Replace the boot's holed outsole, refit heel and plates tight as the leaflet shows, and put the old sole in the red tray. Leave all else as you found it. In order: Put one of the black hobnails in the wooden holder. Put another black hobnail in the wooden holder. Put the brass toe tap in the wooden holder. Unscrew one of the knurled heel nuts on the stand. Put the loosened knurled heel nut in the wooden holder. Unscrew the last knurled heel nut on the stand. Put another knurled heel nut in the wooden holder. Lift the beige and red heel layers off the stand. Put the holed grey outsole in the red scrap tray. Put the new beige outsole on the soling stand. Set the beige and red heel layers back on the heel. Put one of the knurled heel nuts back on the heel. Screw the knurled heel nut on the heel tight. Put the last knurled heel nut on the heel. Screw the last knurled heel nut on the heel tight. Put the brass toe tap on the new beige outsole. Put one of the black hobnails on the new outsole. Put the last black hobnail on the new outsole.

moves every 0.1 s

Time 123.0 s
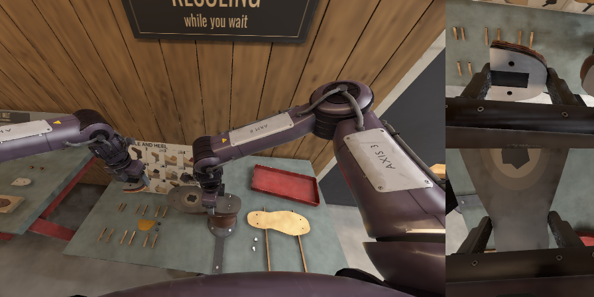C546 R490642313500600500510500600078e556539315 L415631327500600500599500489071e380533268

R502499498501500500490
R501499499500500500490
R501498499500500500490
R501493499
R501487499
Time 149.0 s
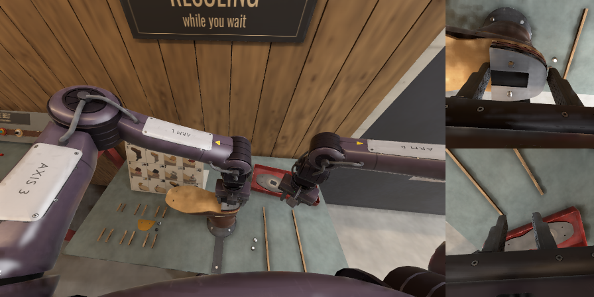C546 R562640312500600500419500558034e619540278 L507639311500600500599500489085e441538306

hold
hold
hold
L498490499
L498479499500499500472
L492473499500498500500
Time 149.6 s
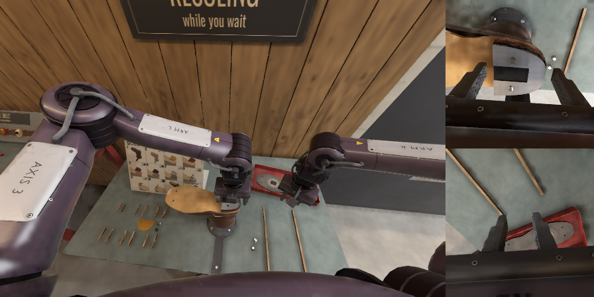C546 R562640312500600500419500558034e619540278 L507636311500600500599500489090e439535305

L484473499501497500500
L471481499500495500500
L459491500500491500500e464491492
L451498501500489500500e461485487
L449500500500489500500e458488484
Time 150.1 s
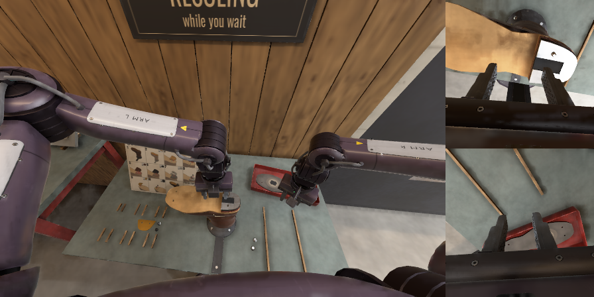C546 R562640313500600500419500558034e619541278 L489627312500600501600500503062e422528301

L448500499500489500500e455497482
L448501499500489500500e456502480
L448501500500488500500
L448501501500488500500
L447501500500489500500
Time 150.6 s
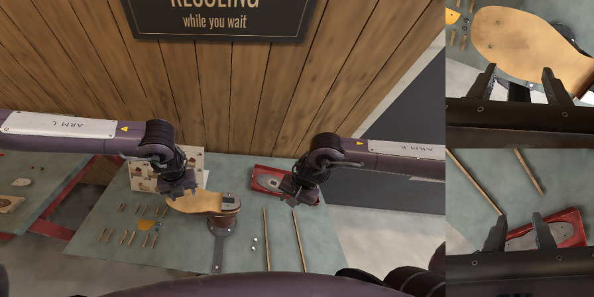C546 R562640313500600500419500558034e619541278 L461627313500600501597499525062e397529288

L447501500499489500500
L447503500500489501500
L449506499500488501500
R495504493500497500500 L451512498500485500500
R488511485500494500500e498509507 L452518497500482500500
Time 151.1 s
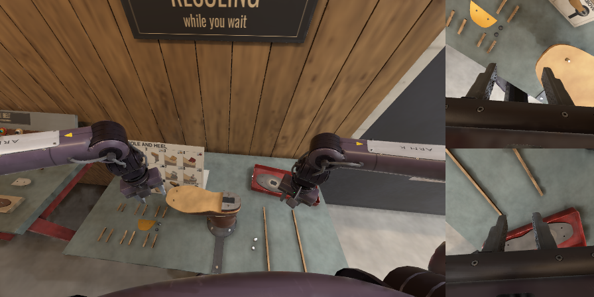C546 R561641312500600500418500557034e619541278 L433631313501600500588499547062e379535269

R481519476500491500500e493517513 L456526494500476501500
R476525469500488500500e490518518 L461532493500469501500
R473527466500486500500e486517522 L466536492500467500500e489525481
R472528465500485500500e482521526 L470540491500467500500e492526484
R472530466500485500500e477527527 L474544491500467501500e494524491
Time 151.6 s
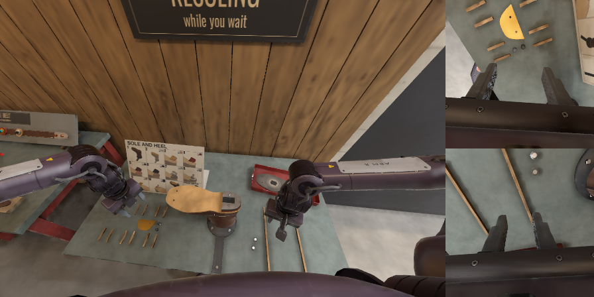C546 R548654296501600499407501536034e613551289 L412650309501600500549500587062e372547256

R474532469500485501500 L478545493501468501500
R477538475501487501500 L484546494501477500500
R480543481501490501500 L489547495501488500500
R484545489500492500500 L494547497500493500500
R489544496500494500500e483533502 L499545499500495500500
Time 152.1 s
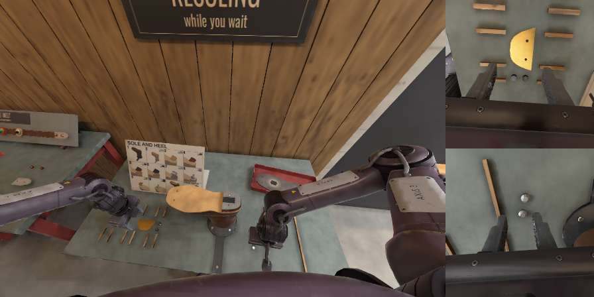C546 R536677284501600500401501514034e598568300 L403676307500600500512500599062e373557259

R493536498500496501500e491527497 L501535500501497500500e509519513
R496525499500498501500 L501523499501498501500
R498512499 L501511498
R500503499
hold
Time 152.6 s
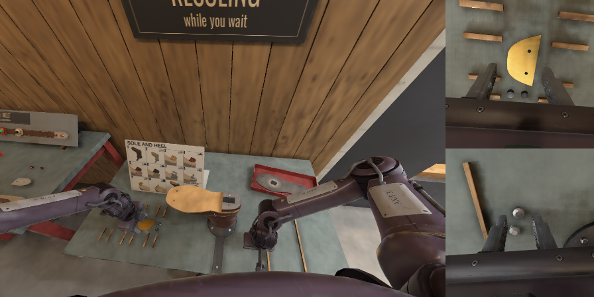C546 R533688283500600500401501510034e594577300 L403688306500600500509500600062e376563263

hold
hold
hold
L501499500
R502500500 L503498500
R503500500
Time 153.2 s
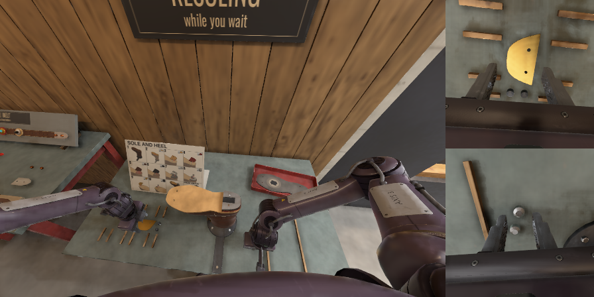C546 R534688284500600500401500510034e595577299 L404688307500600500509500600062e376563263

hold
hold
R500507499
R500514500500499500500
R501516500
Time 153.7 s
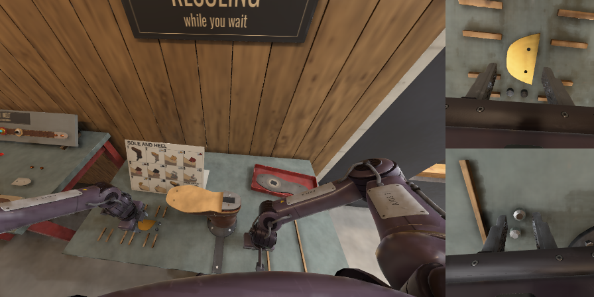C546 R534693284501600500400501510034e594578299 L404688307500600500509500600062e376563264

R501515499
R501511498
R501507499e501506496
hold
R501501499
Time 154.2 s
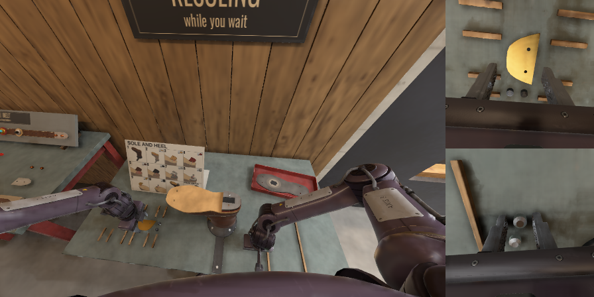C546 R534697284500600500400501509034e593582298 L404688307500600500509500600062e376563264

hold
R501500499500500500466
hold
hold
hold
hold
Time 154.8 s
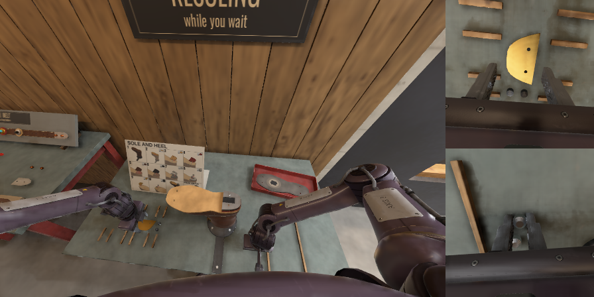C546 R534697284501600500400501509017e593582298 L404688307500600500509500600062e376563264

hold
R500495500
R500487500
R501482499
R501484499
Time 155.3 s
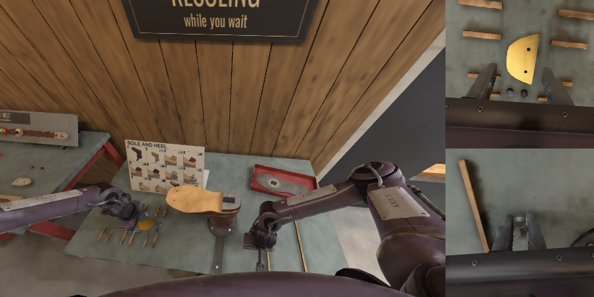C546 R534692284500600500400500509017e595580298 L404688307500600500509500600062e376563264

R501489499
R501495499
hold
hold
R500488499
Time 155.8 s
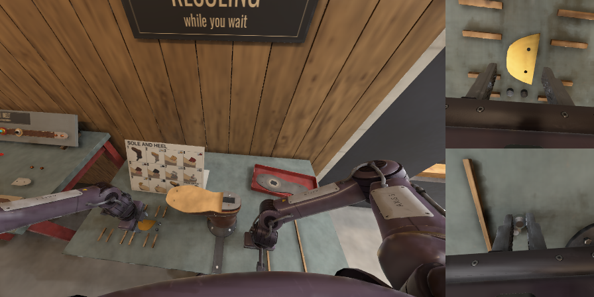C546 R534689284501600499400501509017e595578298 L404688307500600500509500600062e376563264

R500475499
R501464500
R501456499
R500451500500500500500e506476504
R499451501500498500500e503472507
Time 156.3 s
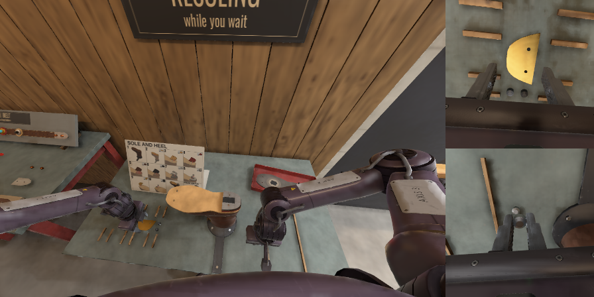C546 R533666284500600500400500509017e600569299 L404688307500600500509500600062e376563264

R498456503500487500500e499473507
R497462504500474499500
R496467505500465499500
R495470506500460500500e493471508
R494471507499459500500e491468509
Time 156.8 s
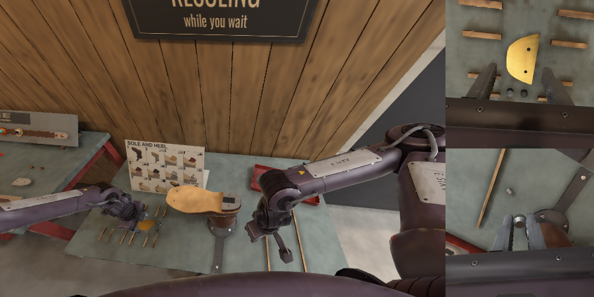C546 R531648287500600500409500459017e598554303 L404688307500600500509500600062e376563264

R494471507500458500500e492470505
R494472507500458500500e492466503
R493473508500458500500e493466501
R492475509499458500500e494474499
R491477510499458500500e494479499
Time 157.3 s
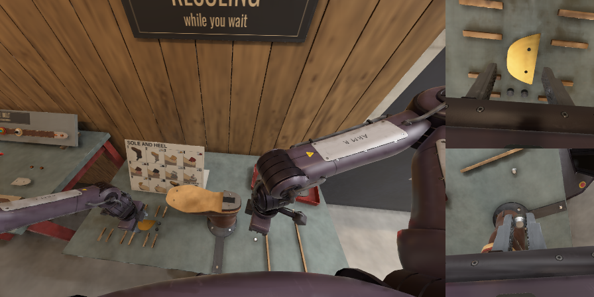C546 R527631292500600500475500403017e594536304 L404688307500600500509500600062e376563263

R490481513500458500500
R488485515500458500500
R485489518500458500500
R483492520500458501500
R482496522500458501500
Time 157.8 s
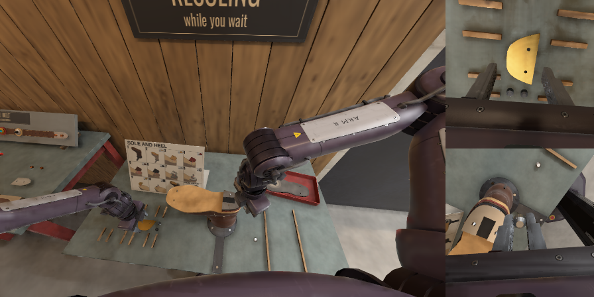C546 R518625303500600500553500415017e587529306 L404688307500600500509500600062e376563263

R481500523500458500500e478492508
R480502524500458500500e475492508
R480502524500459501500e476493506
R484502520500464501500e480496505
R488503515501470500500
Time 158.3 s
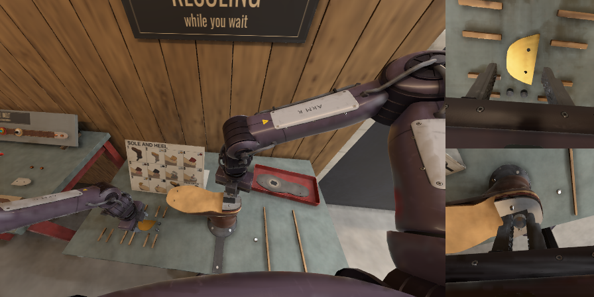C546 R508627315500600499596500474017e576526309 L404688307500600500509500600062e377563263

R493508508501478500500
R497511503500485501500
R500508501500492500500
R501502500 L501499499
hold
hold
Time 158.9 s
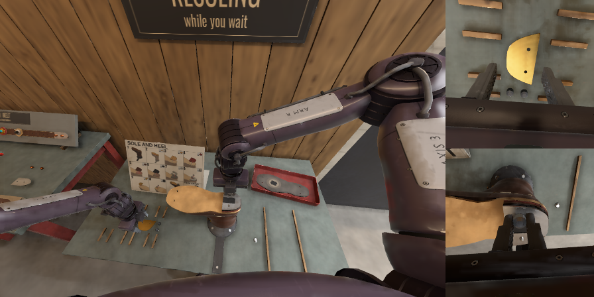C546 R506630317501600500600499493017e571527310 L404688307500600500509500600062e376563263

hold
hold
R502502499
R502504498500500501500
R501505498
R501505499
